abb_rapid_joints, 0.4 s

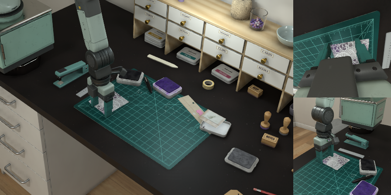R joints -11 59 -6 103 17 18 87, 464 23 16, 0 0 -100, -99 10 0, 67. Camera 1435 -907 1180, -49 60 -64, 75 66 4
MoveAbsJ [-11.0,59.2,-6.0,103.4,17.4,18.3,87.3], vmax, fine, tool0;
g_MoveTo 66.9;

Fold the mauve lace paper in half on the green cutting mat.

MoveAbsJ [-11.4,59.7,-6.1,103.7,17.6,17.4,87.6], vmax, fine, tool0;
g_MoveTo 76.1;
